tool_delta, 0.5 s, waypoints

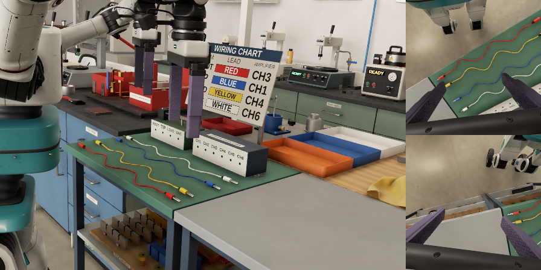R -27 202 831, 0 100 0, -31 0 95, 128. L -162 194 1211, 0 100 0, -31 0 95, 128. Base. Camera 471, 2 26 97, 100 -6 0

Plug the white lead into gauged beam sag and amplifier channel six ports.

R500500500500500500500 L500500500 B500500659
